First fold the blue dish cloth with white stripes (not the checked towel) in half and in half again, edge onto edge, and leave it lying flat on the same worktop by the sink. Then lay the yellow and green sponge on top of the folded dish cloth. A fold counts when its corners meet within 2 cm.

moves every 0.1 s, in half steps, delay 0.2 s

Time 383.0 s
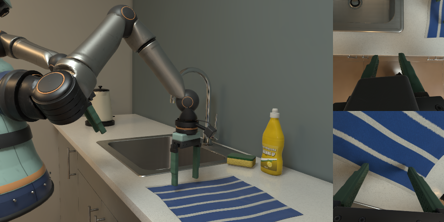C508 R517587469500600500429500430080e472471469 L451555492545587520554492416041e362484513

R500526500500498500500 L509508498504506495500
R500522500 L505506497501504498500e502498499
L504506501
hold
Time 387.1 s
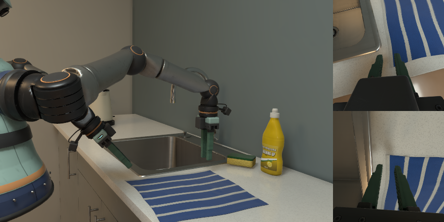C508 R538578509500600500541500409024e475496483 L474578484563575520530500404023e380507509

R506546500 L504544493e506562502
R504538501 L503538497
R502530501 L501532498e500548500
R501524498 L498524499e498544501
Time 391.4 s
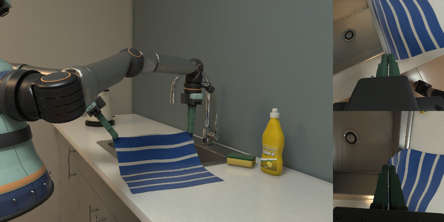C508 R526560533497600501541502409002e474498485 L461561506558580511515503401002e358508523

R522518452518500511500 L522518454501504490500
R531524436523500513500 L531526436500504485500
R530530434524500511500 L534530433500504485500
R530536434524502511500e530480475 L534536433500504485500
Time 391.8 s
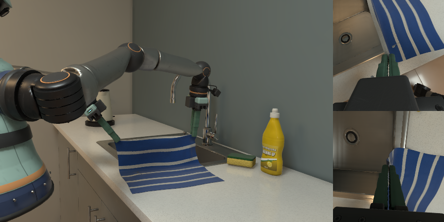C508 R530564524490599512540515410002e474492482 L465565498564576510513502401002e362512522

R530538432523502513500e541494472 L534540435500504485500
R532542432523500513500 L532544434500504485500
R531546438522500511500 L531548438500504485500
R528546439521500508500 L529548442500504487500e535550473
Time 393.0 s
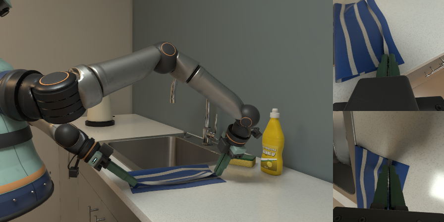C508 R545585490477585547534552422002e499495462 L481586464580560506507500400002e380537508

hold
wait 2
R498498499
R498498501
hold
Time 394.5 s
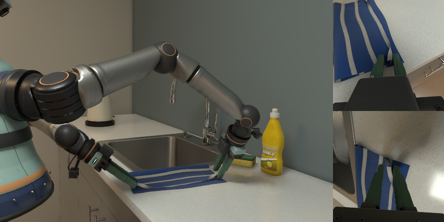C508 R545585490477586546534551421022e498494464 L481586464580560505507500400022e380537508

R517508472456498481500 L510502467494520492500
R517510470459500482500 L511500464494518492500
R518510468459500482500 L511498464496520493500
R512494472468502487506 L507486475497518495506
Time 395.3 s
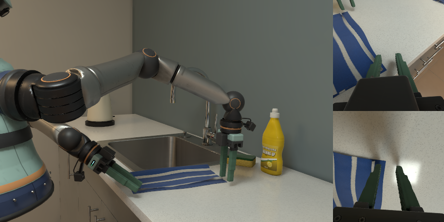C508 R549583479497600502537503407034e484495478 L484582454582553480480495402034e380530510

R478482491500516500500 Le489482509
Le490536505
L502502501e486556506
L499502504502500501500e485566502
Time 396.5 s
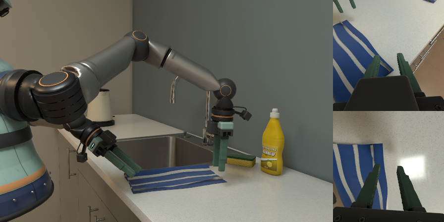C508 R543576476497600502522502402034e481483473 L482575458579556474471497404035e374541512

R496498499500502500500e518470459 L499500502
R469492491498520499500e488464478 L494494515503508503500
R439484482498542499500 L485488529507520506500
R423484480499552498500 L481488538507522506500
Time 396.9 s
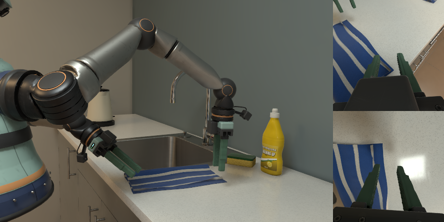C508 R542576476497600502519502402034e483476466 L482575458578556474470497405035e373538513

R419490478499556498500 L482492541507522506500
R419498478498556499500 L484500541507522506500
R418502480498554501500 L482502539507522506500
R416504482498554501500 L482506541507522506500
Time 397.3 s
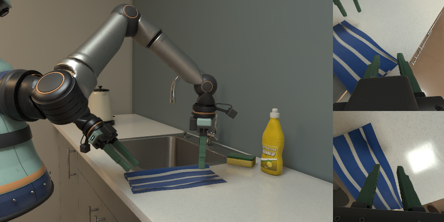C508 R525573471499600502480501402034e467468469 L478573467571561465455501411035e370529517

R418504482498552499500 L482508539507522506500
R418508482498554499500 L482510539508522507500
R418510482498554499500e439490501 L482512539508522507500
R417512484498552501500e441490495 L482514541507520506500
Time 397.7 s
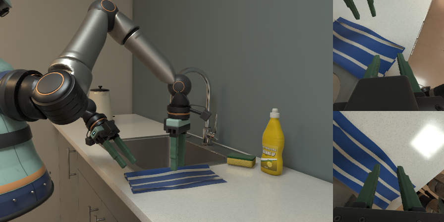C508 R507574467501600501442501418034e451466472 L475574476561566457441502419035e368532518

R419514485498552501500 L482514539507520506500
R425514486498550499500e437504500 L483514537507518504500
R435512487500542500500e458492488 L485514529505516504500
R461508491499526502500e483490487 L491508518503510503500
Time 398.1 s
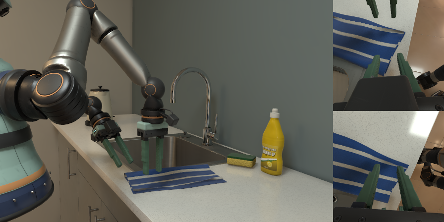C508 R489577464501600499415500448034e437465471 L471577485551571452429503429035e368534517

R487504496e497496495
hold
hold
R501520502501500498500 L510520501500498500500
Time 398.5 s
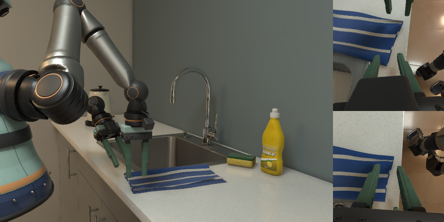C508 R482578462501600498407500462034e435464470 L469579488547573450425504434035e369534517

R501540504503500497500 L520536504498496499500
R499546504503500497500e536514519 L519540506498494499500
R498538499501500496500e514526529 L513534504499496498500
R496530499e499532531 L506530502
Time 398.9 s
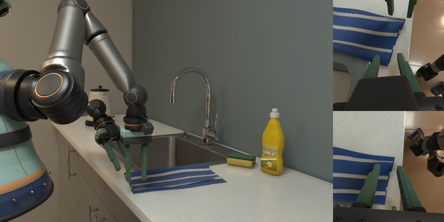C508 R482584463502600500407502462034e441466472 L472584488549572451426503432035e371537515

R498524499501500498500e495530526 L502524501
R500514500e496518513 L502514501
R500508500500500500503
hold
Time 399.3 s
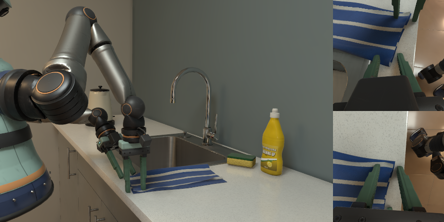C508 R481589463504600500407504462034e440471477 L473588489550571451427504432035e372540513

hold
hold
hold
R502508501500500500491 L503510503502500501492
R505506504500500500482 L507508506502500501483
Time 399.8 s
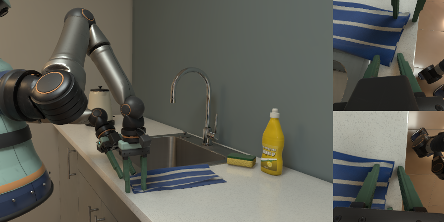C508 R481589463505600500407504463036e440472477 L473588489550571450427504432035e372540513

R511508505 L510508509
R511508505499500502490 L512506510502498501483
R509508505499500502491 L506506508
R509508505499500502494 L506508508501500502495
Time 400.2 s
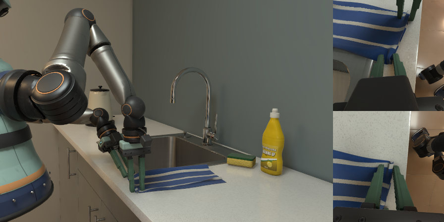C508 R483589463505600500407505463012e440472477 L475588490551571450427504432010e373540513

R509508505499500502495 L506508508501500502495
R510508503 L506508508
R508508502 L504508507
R504506501 L502506507
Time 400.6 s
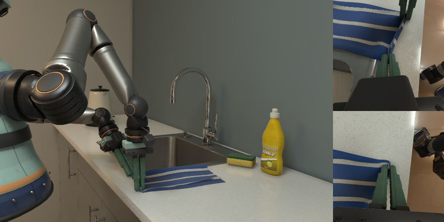C508 R484589464505600500407504463004e441472478 L476588491550571450427504432003e375540511

R501494498499500504500 L497494503
R497478495498500508490 L494478500
R494464492495500511500 L489462495501498502500e489474518
R487454488494500513500 L484452491e488464521
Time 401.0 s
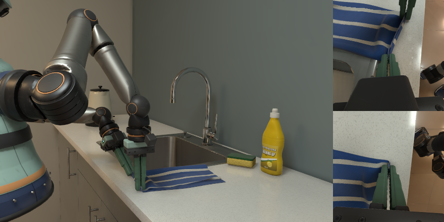C508 R484587464502600500407501463003e441471477 L475586491550571450427503432003e374539512

R484444485493500517500e486468471 L481444488501500502500
R481438480492500519500e487466465 L478436483501500504500
R478434475492500519500e481470465 L473432480
R472434473492500519500e485466458 L466432475501500502500
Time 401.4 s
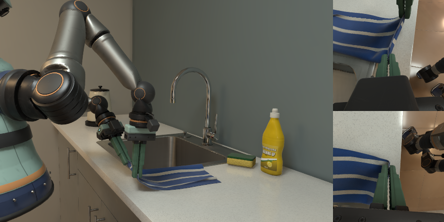C508 R481575461490599496408489463003e437465471 L472574487548573451427502431003e370531517

R469438472492500519500e483470460 L460436472501500504500
R466442467491500518500e476480468 L458442467501500504500
R461446464491500516500e472482467 L452448463
R462452466494500515500e479480465 L452454463501500502500
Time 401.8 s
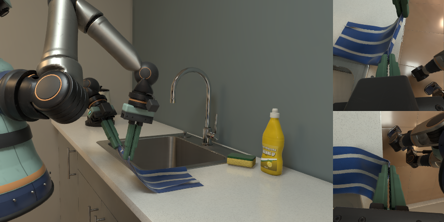C508 R474561454477597491410475464003e432459462 L464561481547574452427501431003e364522521

R482474476496500513500 L474474476
R507502490497498512500 L501500490
R522528502 L518528503499500502500
R525540507498500501500 L522542509
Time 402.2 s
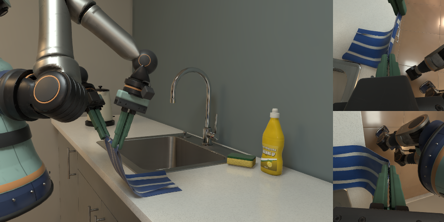C508 R470555449468594488413465465003e432456458 L458555475546575452427501431003e361518523

R515528504 L512528508
hold
hold
hold
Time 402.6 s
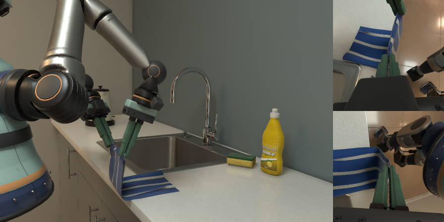C508 R474561450467593487413464465003e440458462 L461561476546575452427500431003e364521521

hold
R521510514501500498500 L520508516507498492500
R543518531501500496500 L541516531512496481500
R557530540e553520524 L553526538512494474500
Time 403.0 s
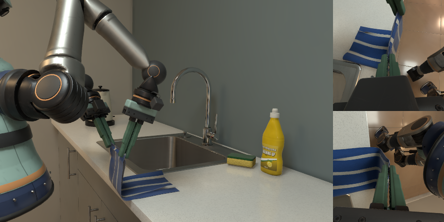C508 R475561451468594487413465465003e441458463 L463561477548574453428503431003e364522521

R560536543501500496500e562524524 L555530539512492472500
R562544545504500495500 L553534538514492475500
R558548544 L551538538513494477500
R553552540501500496500 L546542534511494478500
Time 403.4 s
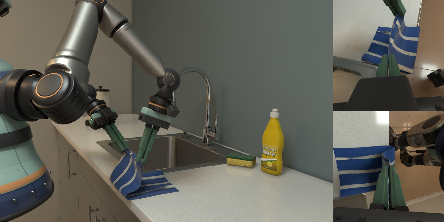C508 R488569460470594488412467465003e453464469 L474567485563568462433523429003e365528520

R546552536501500496500 L541542531509494482500
R537546530503500497500 L533536524508496486500
R531540524 L527530520506498487500
R524532519 L522524517505498491500
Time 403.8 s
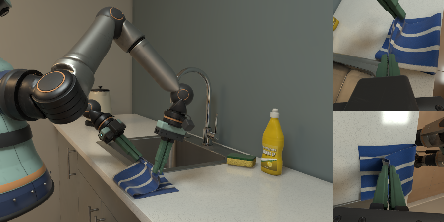C508 R498580468472595488412469464003e464473475 L484576491573561469440537429003e368536517

R518528516501500498500 L519520514504498493500
R514524510e506526514 L514516510504498495500
R510520507e504526516 L510514507501498496500
R509512496e506514508 L511508499
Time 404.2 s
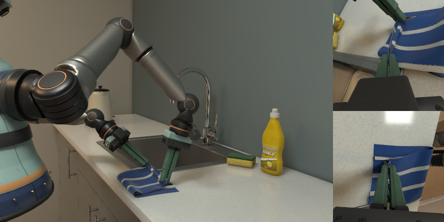C508 R502586471473596489412470464003e468479478 L488581494577557472443542429003e370541514

R510504486 L512504489501498498500
R510500480 L511504484
R510498480 L511502484
R509500482 L511502484e512492495
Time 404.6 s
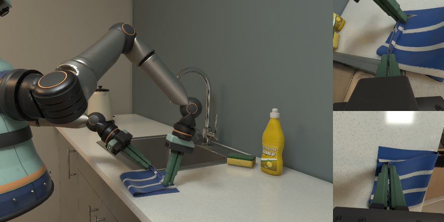C508 R505588469473596489411470464003e470481478 L490582493578556473444543429003e372542513

R509502482 L511502484
R506506485 L507502490
R505506491 L504502493
R503506488 L504502495
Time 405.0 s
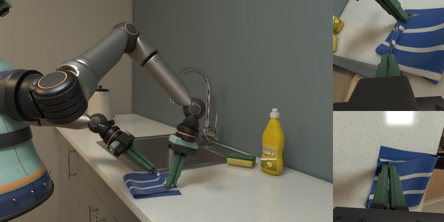C508 R506588466473596489412470464003e472481477 L492583490578556473444543429003e374541511

R502504486498500501500 L506502493
R501492490495500509500 L505500497
R497480495492500519500 L505496506
R491476504487500530500 L504496516
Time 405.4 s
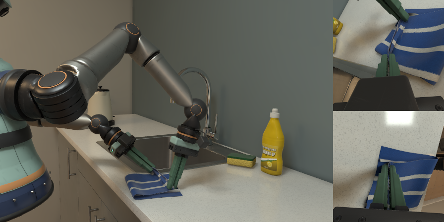C508 R507588464470595488412468464003e473481477 L493583488578556473444543429003e375541510

R485478508486500533500 L502498521
R490488505489500522500 L501500517
R496496499495500509500 L500500508
hold
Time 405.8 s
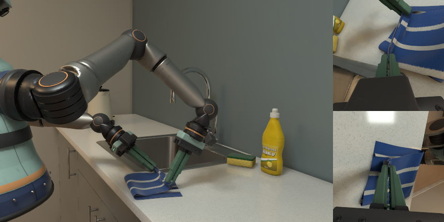C508 R505583465453586481420449468003e478486477 L494582491578556472444543429003e375542510

hold
hold
R508508500502500492500 L501500498
R516516501506500487500 L500500494
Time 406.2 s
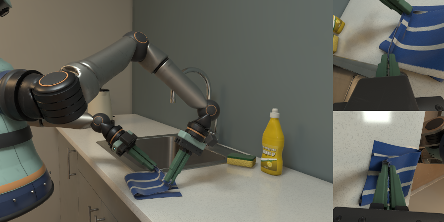C508 R504583465451585480421448468003e478487477 L494582491578556472444543429003e375542510

R517518499507500483500 L498498491
R513520500504500485500 L498498491
R506516500503498490500
R502514501 L498498501
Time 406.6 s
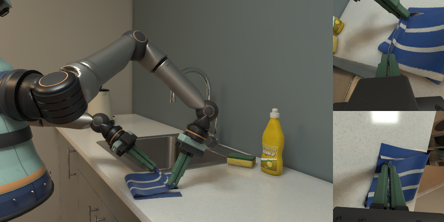C508 R508587465461591484416458466003e477486477 L494582489578556473444543429003e375541510

R498508508501500498500 L492496506
R492506519 L488496513
R488506528 L486498519
R485506529 L486500519
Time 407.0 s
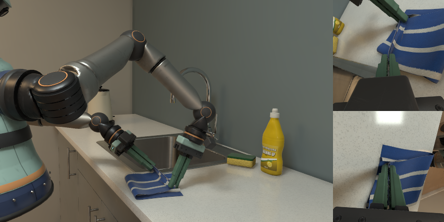C508 R507588467463591485415460466003e476486478 L492581490578556473444543429003e374541511

R484506527e481512515 L489500509
R484506525e480514517 L494502498
R491506516e488510511 L503508490
L508514488
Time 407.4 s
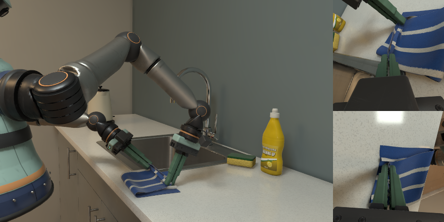C508 R504588472463592484415460466003e472487481 L490581492578556473444543429003e371541513

L508516488
L504518493
L503518497
L502516499
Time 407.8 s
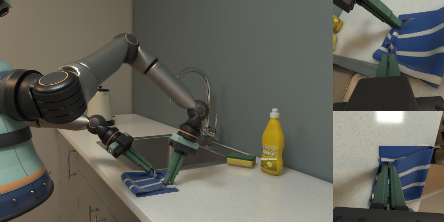C508 R504588473463591484415460466003e471488482 L491584490578556473444543429003e373543511

L500510500
L499506502
hold
hold
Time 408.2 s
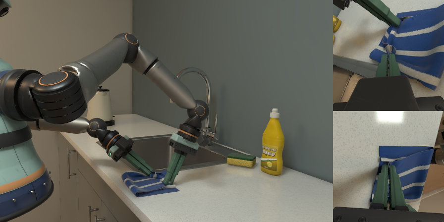C508 R504588473463592484415460466003e471488482 L491586490578556473445543429003e373544511

R499502502
R500498500
R504498493
R508500488
R509500484
R509500482
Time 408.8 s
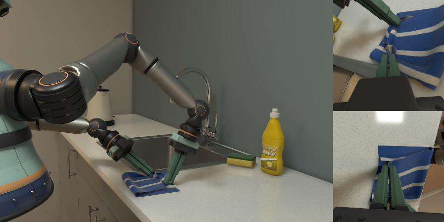C508 R505588471463591485415460466003e472487481 L491586490578556472444543429003e373544511

R511500484
R511502484
R508502488 L499506502
R505502489
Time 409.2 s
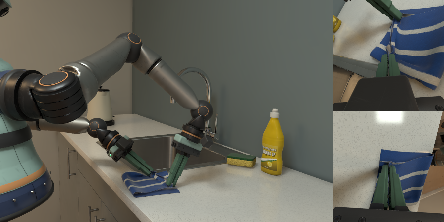C508 R507588468462591485415459466003e474487480 L491586490578556472444543429003e373544511

R504504493
R503506497
R502506499 L498506506501500502500
hold
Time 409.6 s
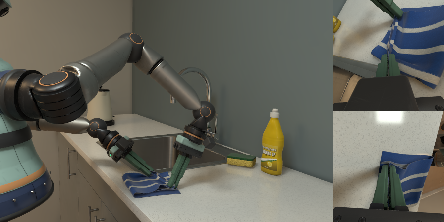C508 R507588467462591485415459466003e475488480 L491586489579555472444543429003e373544511

hold
hold
R501496496496500505500
R497486495495500511500
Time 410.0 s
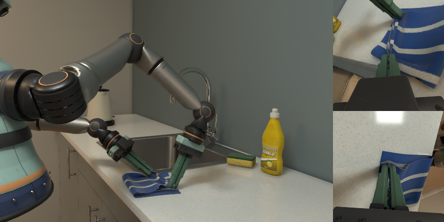C508 R507588467462591485415459466003e475488480 L491586490578556472444543429003e373544510

R492480493492500514500
R486478492491500516500
R490486493495500511500
hold
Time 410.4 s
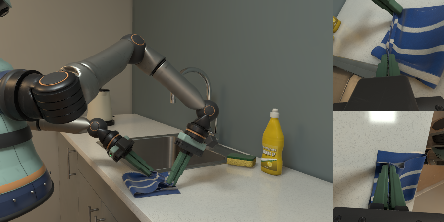C508 R505584466453586481420450468003e477489479 L492586490578556472444543429003e373544511

hold
R501500498
L499504504
R504504501502498494500 L502494499e508486502
R507506504504498487500 L509486492e510480501
R508508507504500485500 L512492487e516488494
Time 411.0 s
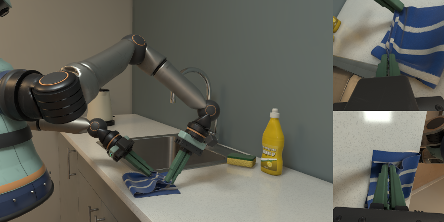C508 R505584465452586481420449468003e476488479 L492586489578556472444543429003e374543511

R509512505506500485500 L513502485
R508510502505500491500 L509510490
R506504500 L504514495
R506502495 L500510500
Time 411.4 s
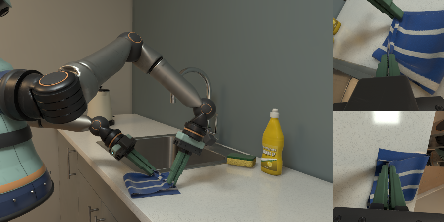C508 R507586466462591484416459466003e474486480 L494585487578556473444543429003e376542509

R505502491 L500506500
R505502489
R505502489
R507504492
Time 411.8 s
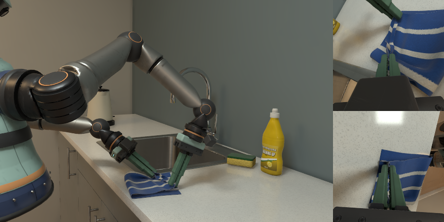C508 R508586465462591485415459466003e475487479 L494586487578556473444543429003e376543509

R506508493
R504512495
R504512495
R503508497
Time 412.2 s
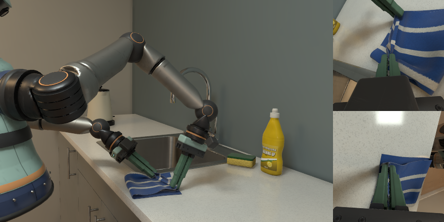C508 R509587463462591485415459466003e477488479 L494586486578556472444543429003e376543509

L499506502
R499506502 L493506504
R496506507 L486506504
R494506515 L483506508
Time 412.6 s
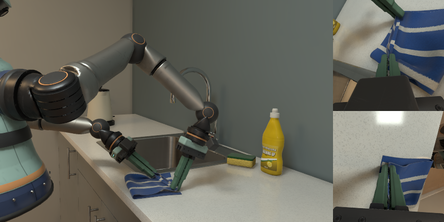C508 R509588463462591485415459466003e477488479 L494586486578556472444543429003e376543509

R491504516 L481502507
R491492510e492488498 L483492508
R487478500 L489480503499500502500
R479466494 L488468499499502504500
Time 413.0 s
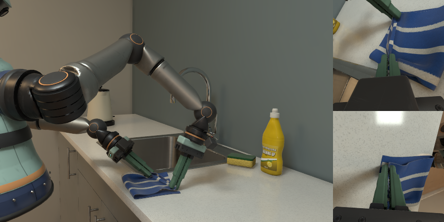C508 R508588466462591485415459466003e475487479 L491586487578556473444543429003e373542512

R471460492 L482462499498502508500
R464456489 L476460497495502509500
R456456485 L472458496495502511500
R451458484 L468460495494504513500e487464517
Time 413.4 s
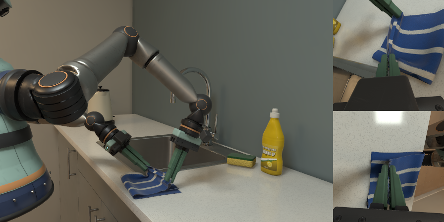C508 R503580464463591485415460466003e468480478 L487579487575559471442540429003e370537515

R449458483 L466460494492504512500e487462517
R453462484 L468464497492504512500e488472513
R460470486 L472474496495502511500
R476484491 L484486497
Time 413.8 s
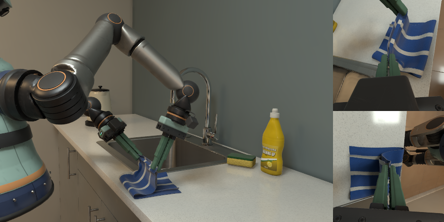C508 R492571461463592485415460466003e457472476 L480571486569564466437531429003e367530519

L496496501499500502500
R500500500
hold
hold
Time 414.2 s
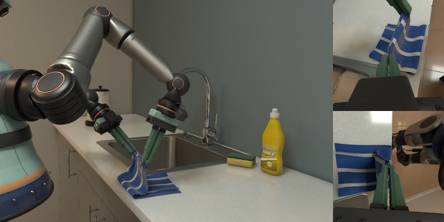C508 R488568459462591485415459466003e453470475 L477568486566566465435527429003e366528519

R522516502501500496500 L520514504504500493500
R546534507502500494500e543518504 L541532508509498484500
R558544509502500494500 L552544509510494480500
R558548509502500492500 L552544509510494480500
